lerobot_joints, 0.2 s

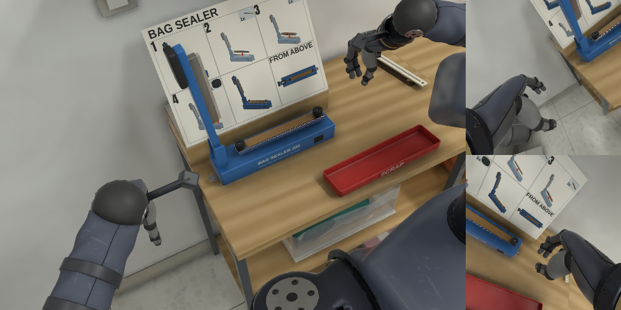R joints 86 52 -66 119 64 -93 61, 522 -198 202, 0 0 -100, 100 0 0, 18, tips 15 30 124, 24 64 125, 6 63 125, -10 40 66, -21 39 59. L joints 68 98 -51 136 80 -71 42, 395 358 184, 0 0 -100, -100 0 0, 70, tips 15 -4 125, 24 -89 126, 6 -89 125, -10 -40 66, -22 -39 60. Torso joints 581. Base. Camera -74 310 810, 64 -19 -74, -41 -90 -12
{"right_j1.pos": 85.7, "right_j2.pos": 52.0, "right_j3.pos": -66.1, "right_j4.pos": 118.8, "right_j5.pos": 64.0, "right_j6.pos": -92.8, "right_j7.pos": 60.7, "right_grip.pos": 19, "right_thumb_x.pos": 14.8, "right_thumb_y.pos": 30.3, "right_thumb_z.pos": 124.1, "right_index_x.pos": 23.7, "right_index_y.pos": 63.6, "right_index_z.pos": 125.3, "right_middle_x.pos": 5.9, "right_middle_y.pos": 62.8, "right_middle_z.pos": 125.2, "right_ring_x.pos": -9.8, "right_ring_y.pos": 40.1, "right_ring_z.pos": 66.3, "right_little_x.pos": -20.9, "right_little_y.pos": 39.1, "right_little_z.pos": 59.4, "left_j1.pos": 67.9, "left_j2.pos": 98.3, "left_j3.pos": -51.3, "left_j4.pos": 136.1, "left_j5.pos": 80.3, "left_j6.pos": -71.0, "left_j7.pos": 42.2, "left_grip.pos": 73, "left_thumb_x.pos": 15.2, "left_thumb_y.pos": -4.2, "left_thumb_z.pos": 124.5, "left_index_x.pos": 23.7, "left_index_y.pos": -89.0, "left_index_z.pos": 125.6, "left_middle_x.pos": 6.0, "left_middle_y.pos": -89.5, "left_middle_z.pos": 125.3, "left_ring_x.pos": -9.9, "left_ring_y.pos": -40.0, "left_ring_z.pos": 65.6, "left_little_x.pos": -21.7, "left_little_y.pos": -38.8, "left_little_z.pos": 59.9, "t1.pos": 580.7, "forward.pos": 0.0, "left.pos": 0.0, "turn_left.pos": 0.0}

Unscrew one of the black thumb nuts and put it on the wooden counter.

{"right_j1.pos": 85.5, "right_j2.pos": 50.3, "right_j3.pos": -66.8, "right_j4.pos": 118.4, "right_j5.pos": 62.1, "right_j6.pos": -94.0, "right_j7.pos": 64.1, "right_grip.pos": 22, "right_thumb_x.pos": 14.8, "right_thumb_y.pos": 27.8, "right_thumb_z.pos": 124.1, "right_index_x.pos": 23.7, "right_index_y.pos": 66.1, "right_index_z.pos": 125.3, "right_middle_x.pos": 5.9, "right_middle_y.pos": 66.3, "right_middle_z.pos": 125.2, "right_ring_x.pos": -9.9, "right_ring_y.pos": 40.6, "right_ring_z.pos": 66.2, "right_little_x.pos": -20.6, "right_little_y.pos": 39.2, "right_little_z.pos": 59.4, "left_j1.pos": 67.9, "left_j2.pos": 98.4, "left_j3.pos": -51.4, "left_j4.pos": 136.0, "left_j5.pos": 80.3, "left_j6.pos": -70.9, "left_j7.pos": 42.1, "left_grip.pos": 73, "left_thumb_x.pos": 15.4, "left_thumb_y.pos": -3.8, "left_thumb_z.pos": 124.5, "left_index_x.pos": 23.7, "left_index_y.pos": -89.2, "left_index_z.pos": 125.5, "left_middle_x.pos": 6.0, "left_middle_y.pos": -89.6, "left_middle_z.pos": 125.3, "left_ring_x.pos": -9.9, "left_ring_y.pos": -40.1, "left_ring_z.pos": 66.2, "left_little_x.pos": -21.2, "left_little_y.pos": -39.0, "left_little_z.pos": 59.8, "t1.pos": 580.7, "forward.pos": -0.1, "left.pos": 0.0, "turn_left.pos": 0.0}
